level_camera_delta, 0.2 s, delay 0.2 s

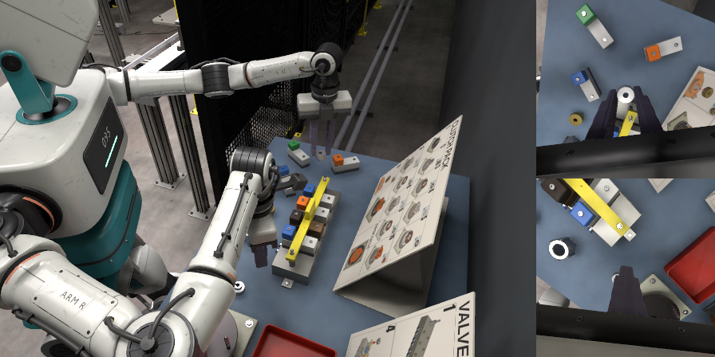R -42 641 451, 0 100 0, 22 0 -97, 0. L 118 623 796, 0 100 0, 100 0 7, 29. Base. Camera 1606, -3 67 74, 100 4 0

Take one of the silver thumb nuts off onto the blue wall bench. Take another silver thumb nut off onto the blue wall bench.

R482510500497502519540 L499529509500540500471 B500500500
